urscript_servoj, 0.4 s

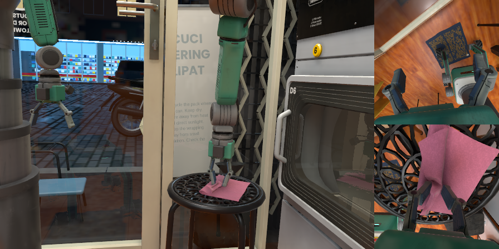R joints 84 16 11 69 -33 -17 24, 495 -371 480, 0 0 -100, -18 -98 0, 22. L joints 110 -10 10 102 -36 -10 48, 441 172 630, 0 0 -100, 0 -100 0, 116. Torso joints 230. Base. Camera -419 -417 811, 97 17 -16, 18 -98 4
servoj([1.4612, 0.2820, 0.1914, 1.2062, -0.5694, -0.2986, 0.4250]) # right
rq_move(206) # right
servoj([1.9210, -0.1675, 0.1696, 1.7724, -0.6274, -0.1753, 0.8347]) # left
rq_move(0) # left
set_torso([0.230])
set_base([0.000, 0.000, 0.0000])

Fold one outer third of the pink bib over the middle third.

servoj([1.4162, 0.3111, 0.2603, 1.0689, -0.5579, -0.4034, 0.3518]) # right
set_base([0.000, 0.000, -0.0003])
